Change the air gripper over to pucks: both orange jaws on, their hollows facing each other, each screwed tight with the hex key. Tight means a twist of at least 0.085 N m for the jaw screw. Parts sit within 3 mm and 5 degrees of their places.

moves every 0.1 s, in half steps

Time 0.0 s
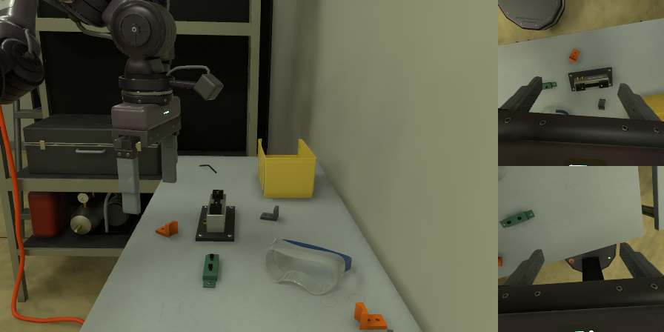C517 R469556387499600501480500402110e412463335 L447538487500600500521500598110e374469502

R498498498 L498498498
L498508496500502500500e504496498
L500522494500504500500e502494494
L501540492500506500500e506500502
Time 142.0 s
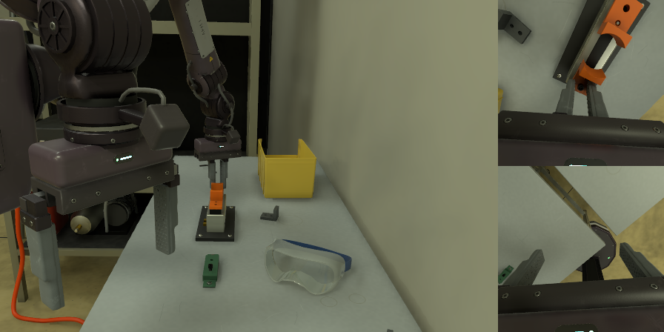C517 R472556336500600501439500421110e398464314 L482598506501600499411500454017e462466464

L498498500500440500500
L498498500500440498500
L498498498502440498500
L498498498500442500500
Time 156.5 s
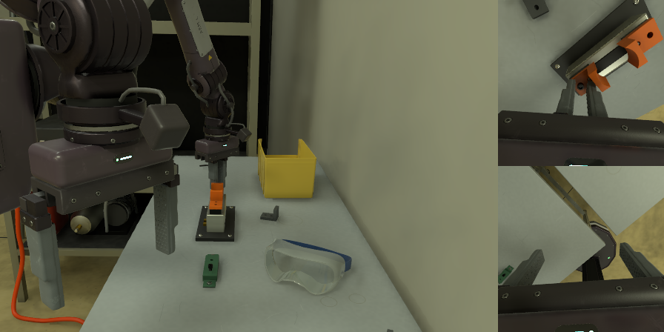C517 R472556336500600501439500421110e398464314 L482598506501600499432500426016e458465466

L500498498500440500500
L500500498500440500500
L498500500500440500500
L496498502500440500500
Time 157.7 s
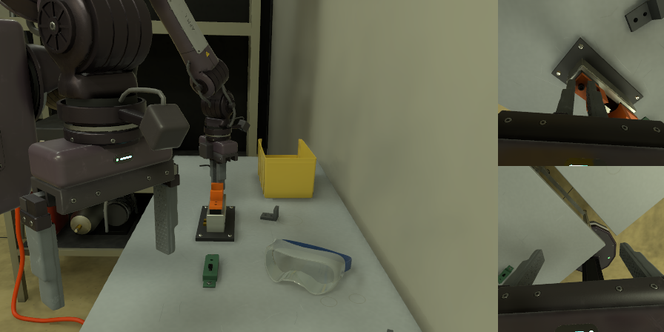C517 R472556336500600501439500421110e398464314 L483598507500600499565499424016e445466475

L498498498500440500500
L498498498500454500500
L496498500500480500500
L498498500500496500500
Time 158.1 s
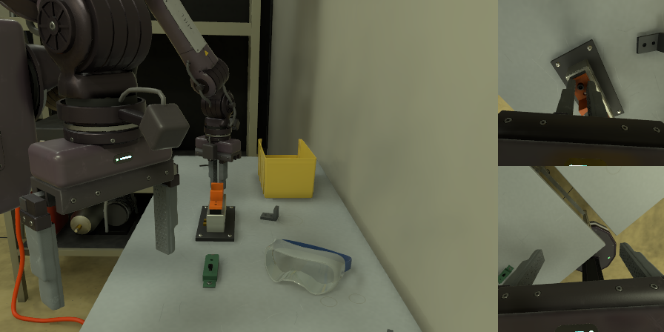C517 R471556336500600501439500421110e398464314 L482598507501600499586499449016e442467478

L498498500
hold
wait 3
L496498498500500500497
hold
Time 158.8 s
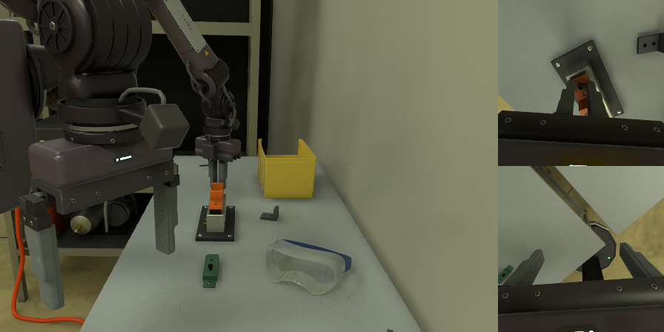C517 R472556336500600501439500421110e398464314 L482598507500600499586499449016e442467478

hold
L498498500500500500497
L498500500500500500497
hold
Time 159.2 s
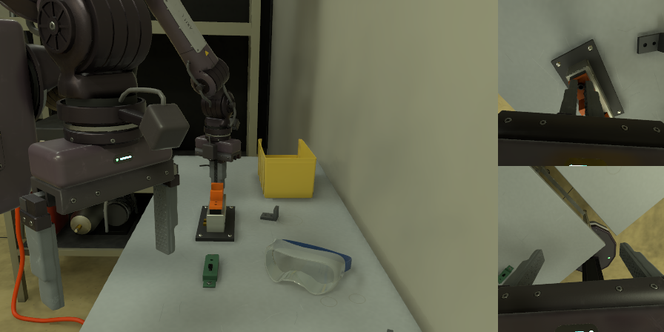C517 R471556336500600501439500421110e398464314 L482598507500600499586500449010e442467478

L498498500500500500497
hold
hold
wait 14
L498498500500508498500
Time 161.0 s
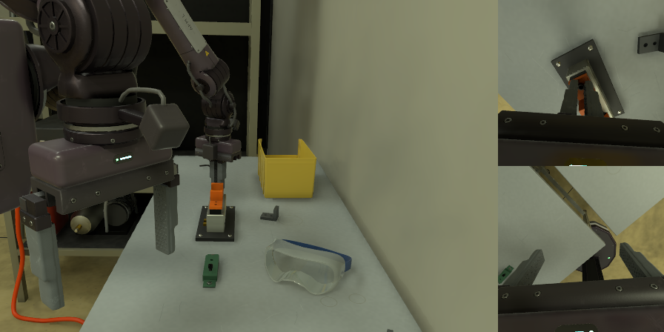C517 R471556336500600501439500421110e398464314 L482598507500600499586500449009e443467478

L498498500500520498500
L496498500502528500500
L496498500502530500500
L496498500500530500500
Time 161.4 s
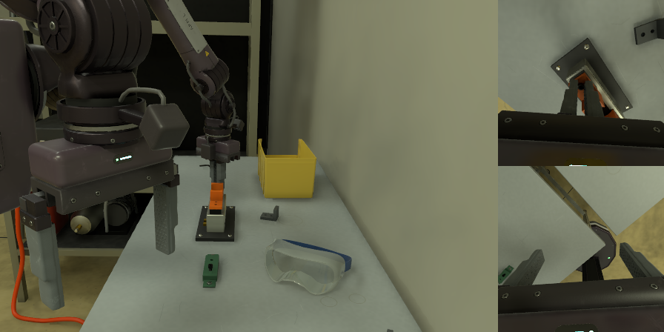C517 R472556336500600501439500421110e398464314 L482598507500600500575500434009e444467476

L498498500500530500500
L498498500500530498500
L498498500500530498500
L496498500500530500500
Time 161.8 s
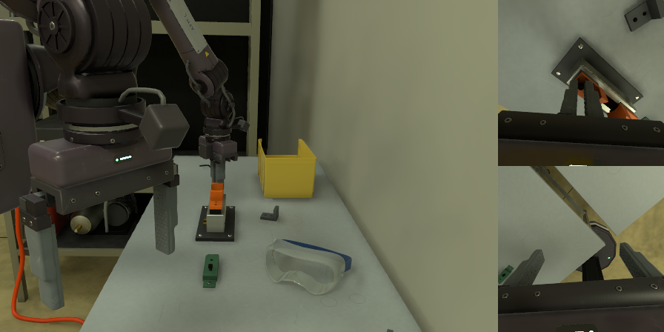C517 R471556336500600501439500421110e398464314 L482598507501600500558499419009e446466475

L496498500500530500500
L496498498500530500500
L498498498500530500500
L498498498500530500500
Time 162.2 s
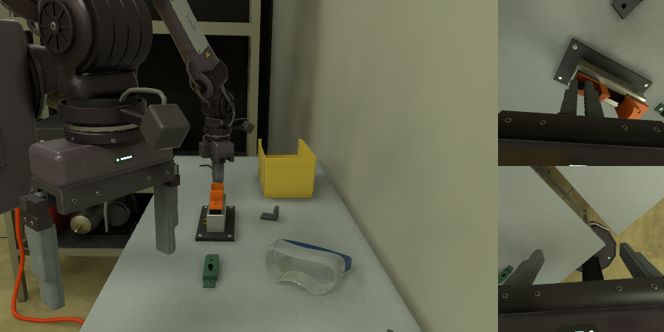C517 R472556336500600501439500421110e398464314 L482598507500600500538499408009e448466473

L498498500500532500500
L498498500500530498500
L498498500500530498500
L498498500500530500500
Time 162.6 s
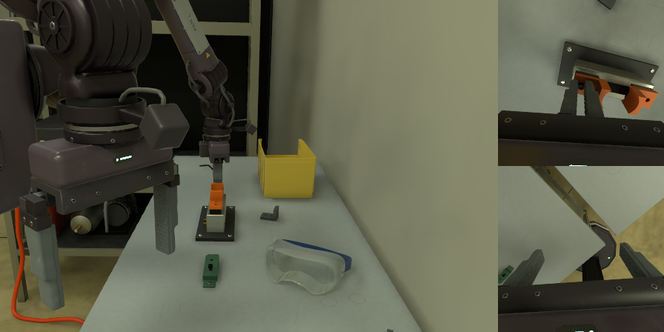C517 R472556336500600501439500421110e398464314 L482598506501600499515499401009e450465472

L498498498500530500500
L496498498500522500500
L496498498500510500500
hold
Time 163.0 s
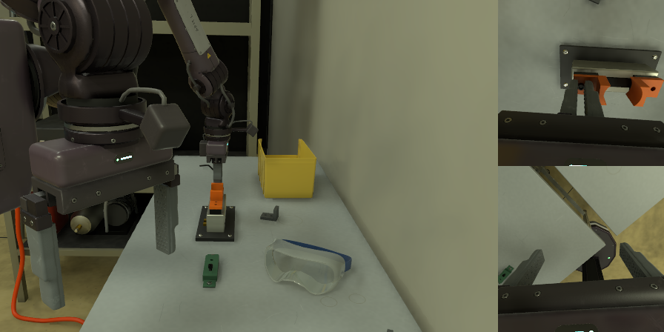C517 R472556336500600501439500421110e398464314 L482598506500600499499499400009e452465471

hold
L496498498500518500500
L498498500500546498500
L498498500500566498500
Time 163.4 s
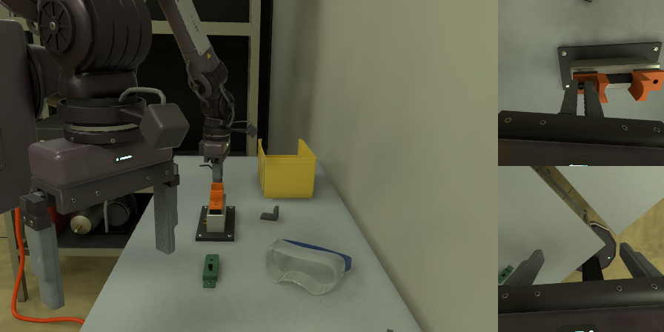C517 R471556336500600501439500421110e398464314 L482598506501600499483499402009e453465470

L498498500500572500500
L498498500500572500500
L498498500500572500500
L498498500500572498500
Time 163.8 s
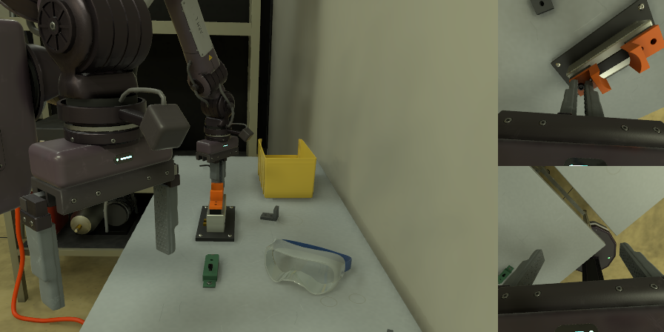C517 R472556336500600501439500421110e398464314 L482598506500600499433499426009e459465466

L498498500500574498500
L498498500500572500500
L498498500500572500500
L498498500500572498500
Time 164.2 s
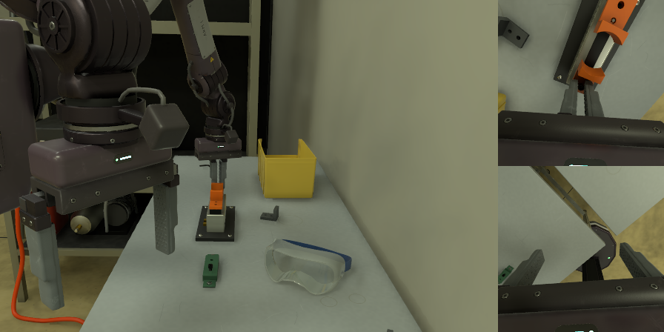C517 R471556336500600501439500421110e398464314 L482598506500600499404500472009e464467462

L498498500500572498500
L498498500502572498500
L498498500502572500500
L498498500500572500500
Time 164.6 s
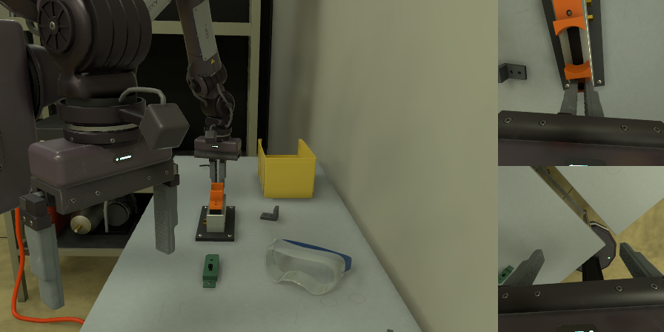C517 R471556336500600501439500421110e398464314 L482598506500600499404500527009e469468459

L498498500500556500500
L498498500500528500500
hold
hold
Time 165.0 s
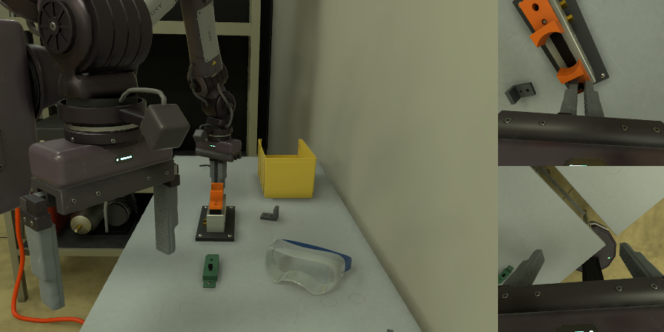C517 R471556336500600501439500421110e398464314 L482598506500600499414500551009e472470457

L498498500500500500507
hold
hold
hold
hold
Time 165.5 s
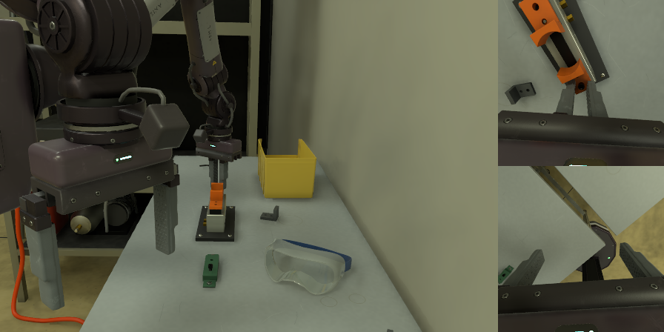C517 R472556336500600501439500421110e398464314 L482598507500600499414500551016e472470457

hold
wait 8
L496498498500486500500
L496498498500462500500
L496498500500444500500
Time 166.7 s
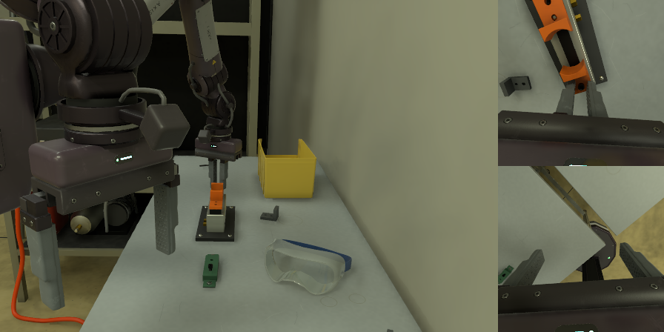C517 R472556336500600501439500421110e398464314 L482598506500600499408500539016e471469458

L496498500500440500500
L496498498500440500500
L498498498500440500500
L498498500500440500500
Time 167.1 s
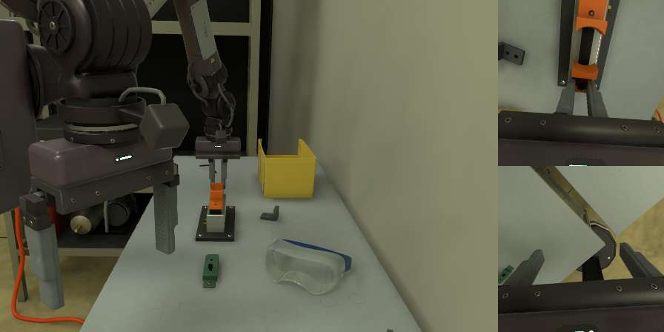C517 R471556336500600501439500421110e398464314 L482598506500600499401500487016e466467461

L498498500500440500500
L496498500500440500500
L496498500500442500500
L498498500500442500500
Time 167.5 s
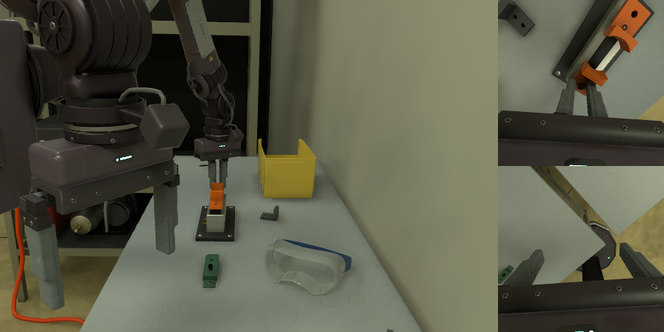C517 R472556336500600501439500421110e398464314 L482598506500600499417500445016e462466464

L498498498500440500500
L498498498500440500500
L498498500500440500500
L500498500500440500500
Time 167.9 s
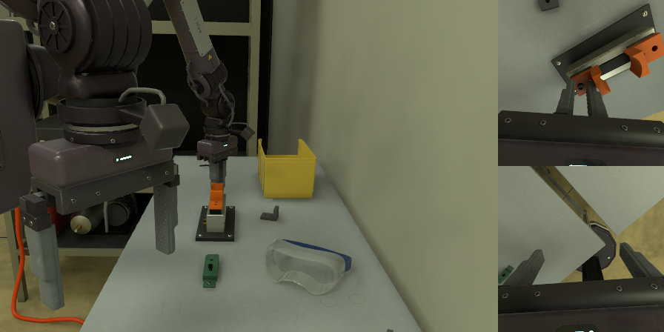C517 R472556336500600501439500421110e398464314 L482598506501600499451499413016e458465467

L498498500500440500500
L498500500500440500500
L496500500500440500500
L496498500500442500500
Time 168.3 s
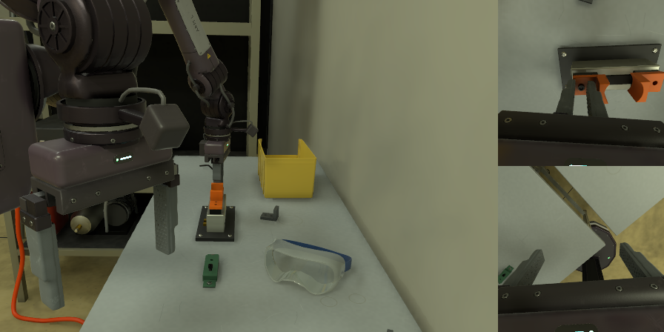C517 R472556336500600501439500421110e398464314 L483598506501600499495499400016e453465470

L496498500500442502500
L498498498500440502500
L500498498500440500500
L498498500500440500500
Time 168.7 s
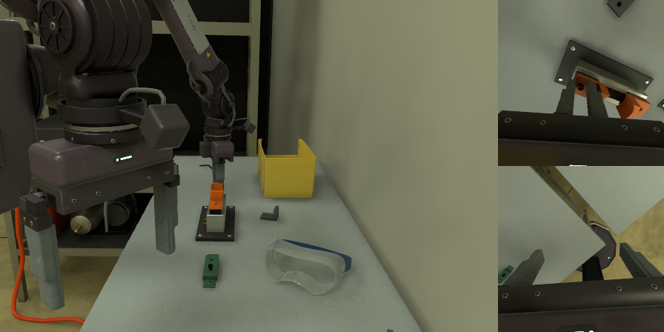C517 R472556336500600501439500421110e398464314 L483598507501600499540499408016e449465473

L496498500500440500500
L498498500500440500500
L498498500500440500500
L498500500500442500500
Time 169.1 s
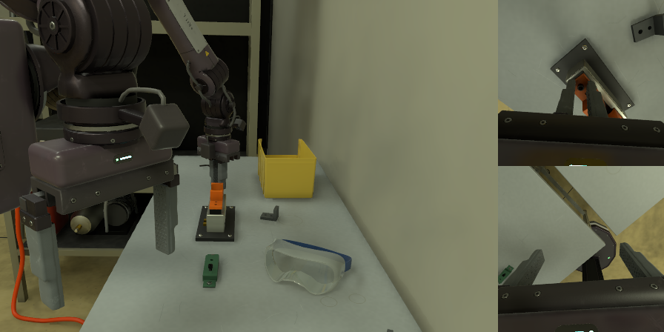C517 R471556336500600501439500421110e398464314 L483598507501600499577499436016e444466476

L496500498500454500500
L496498498500478500500
hold
hold
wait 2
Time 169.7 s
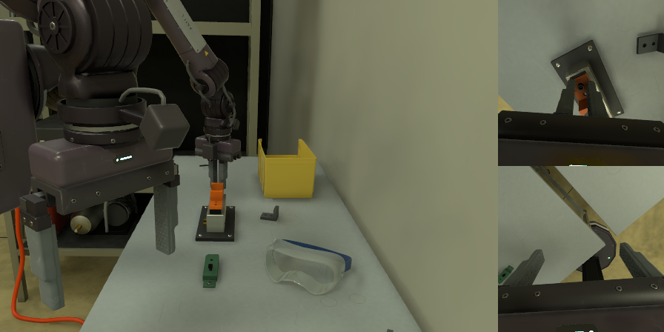C517 R472556336500600501439500421110e398464314 L483598507501600499586499449016e443467477

hold
hold
L498498498500500500497
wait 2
L498498500500500500497
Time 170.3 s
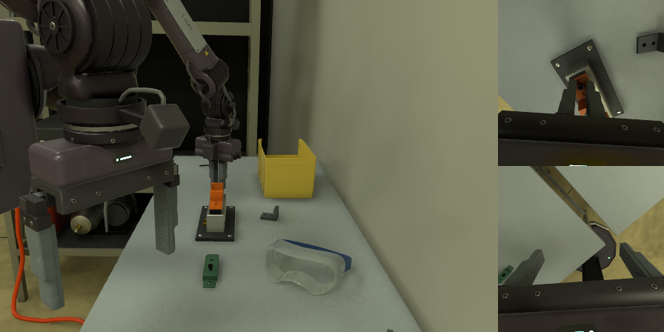C517 R472556336500600501439500421110e398464314 L482598507500600500586499449010e443467477

hold
L498498500500500500497
hold
hold
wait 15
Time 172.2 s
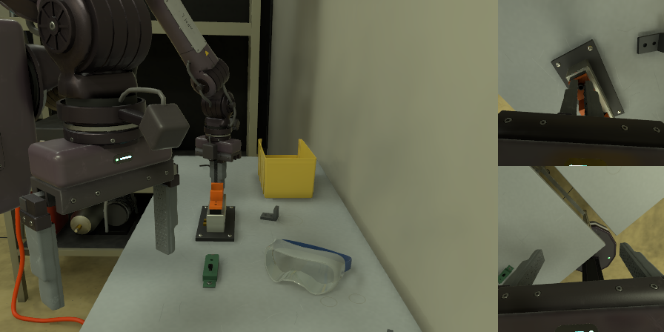C517 R471556336500600501439500421110e398464314 L482598507500600499586500449009e443467477

L498498500500518498500
L498498500500550498500
L498498500500572500500
L496498498500578500500
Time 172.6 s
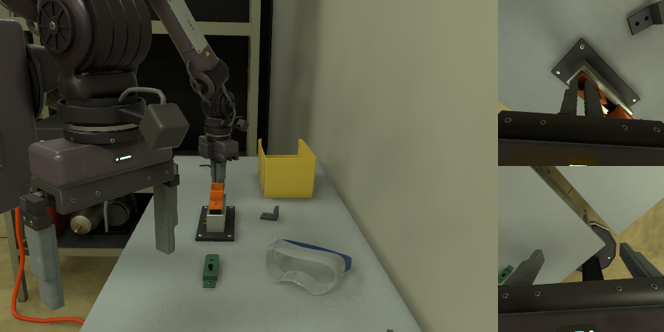C517 R472556336500600501439500421110e398464314 L483598507500600499559499419009e446466475

L496500498500578498500
L496500500500576498500
L498500500500576500500
L498498500502578500500
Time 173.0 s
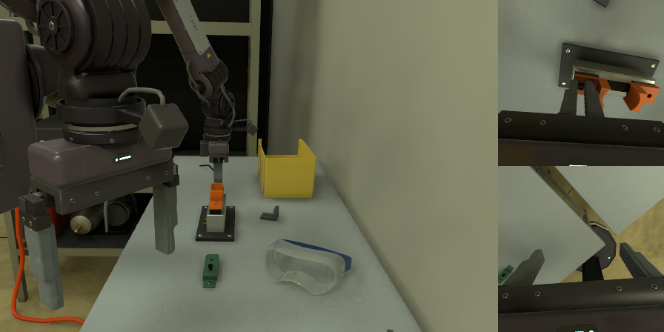C517 R471556336500600501439500421110e398464314 L483598506500600499504499400009e451465471

L498498498500578498500
L496498498500578498500
L496498500500578500500
L496498500500576500500
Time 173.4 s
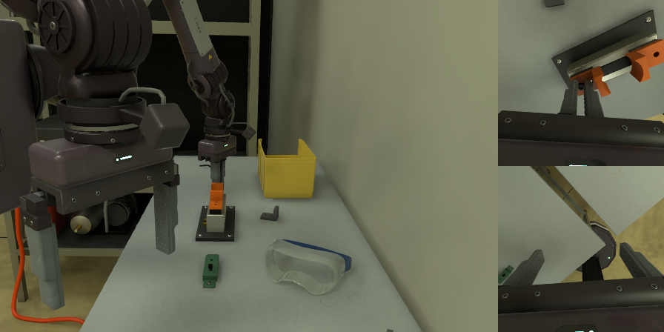C517 R472556336500600501439500421110e398464314 L482598506500600499453499412009e457465467

L498500500500576498500
L498500498500578498500
L498498500500578500500
L498498500500578500500
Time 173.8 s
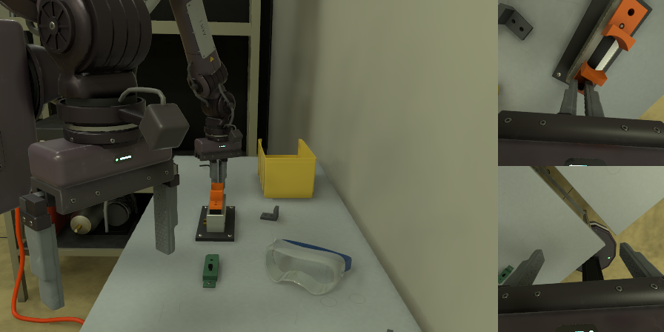C517 R471556336500600501439500421110e398464314 L482598506500600499411499454009e463466463

L498498500500578498500
L498498500500578498500
L498498500502578500500
L498498500502576500500
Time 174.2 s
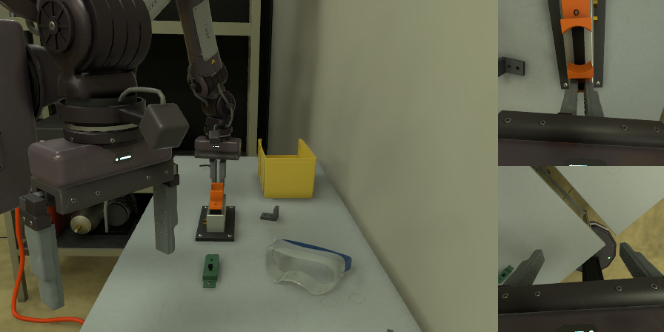C517 R471556336500600501439500421110e398464314 L482598506500600499402500519009e469468459

L498498500500576498500
L498498500500560498500
L498498500500528500500
hold
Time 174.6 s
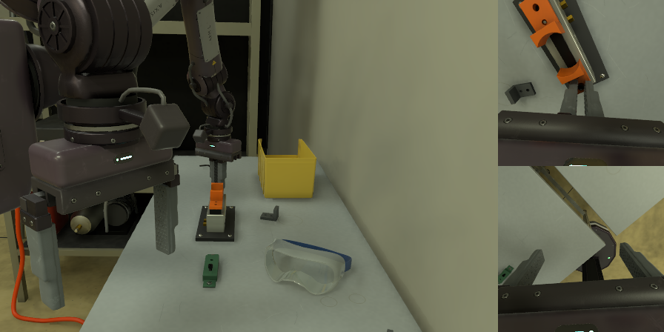C517 R472556336500600501439500421110e398464314 L482598506500600499414500551009e472470457

hold
L498498500500500500507
hold
hold
hold
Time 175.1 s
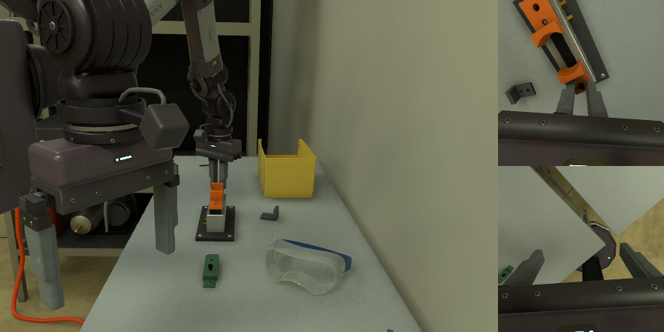C517 R472556336500600501439500421110e398464314 L482598506500600499414500551016e472470457

hold
hold
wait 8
L496498498500486500500
L496498498500462500500
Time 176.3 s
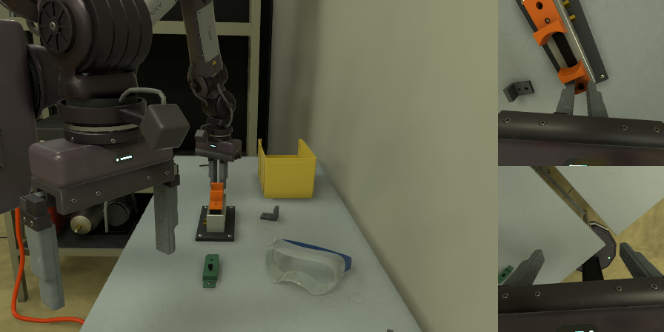C517 R472556336500600501439500421110e398464314 L482598506500600499412500547016e472470457

L496498500500444500500
L496498500500440500500
L498498498500440500500
L498498498500440500500
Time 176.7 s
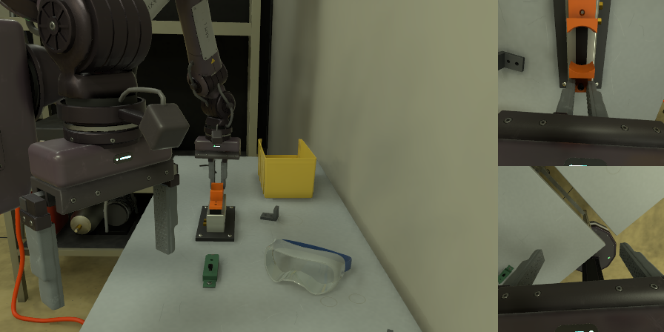C517 R471556336500600501439500421110e398464314 L482598506500600499400500499016e468468460

L498498498500440500500
L496498500500440500500
L496498500500440500500
L498498500500442500500
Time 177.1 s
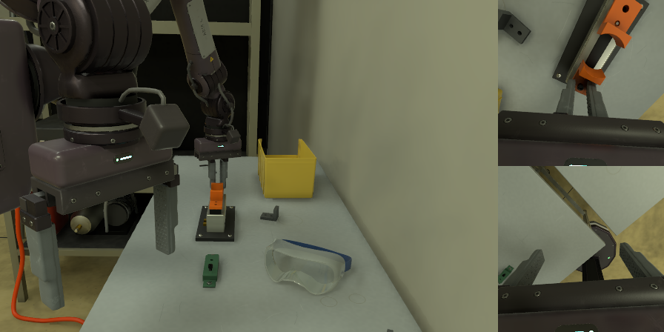C517 R472556336500600501439500421110e398464314 L482598506500600499409500459016e463466463

L498498500500442500500
L498498500500440500500
L498498500500440500500
L498498500500440500500
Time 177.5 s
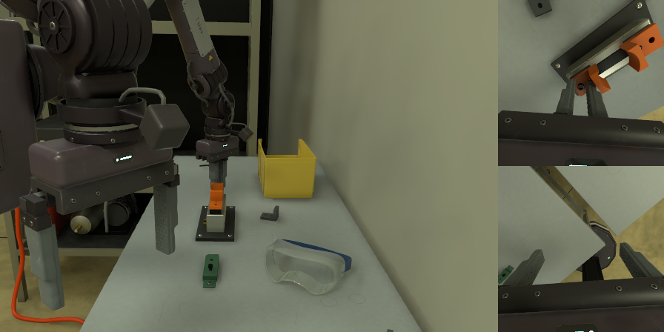C517 R472556336500600501439500421110e398464314 L482598506500600499441499419016e459465466

L498498500500440500500
L498498500500440500500
L498498500500442500500
L496500498500442500500
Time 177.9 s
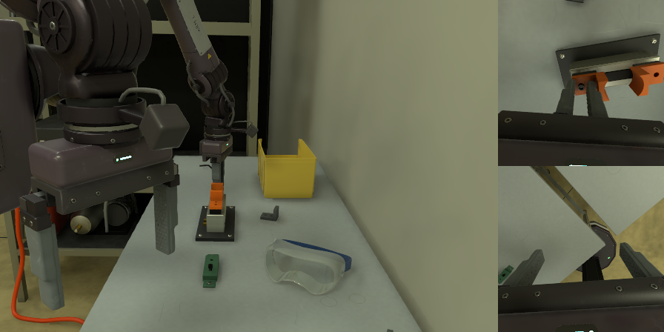C517 R472556336500600501439500421110e398464314 L483598506501600499483499401016e455465469

L498500498500440500500
L498498500500440500500
L498498500500440502500
L498498500500440502500
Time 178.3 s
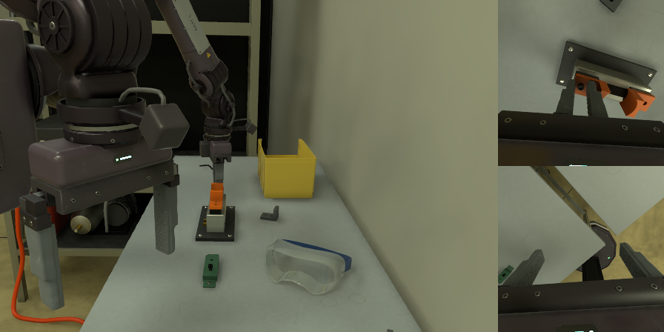C517 R471556336500600501439500421110e398464314 L483598507500600499530499405016e450465472

L498498500500440500500
L496498500500440500500
L496498498500440500500
L498498498500442500500
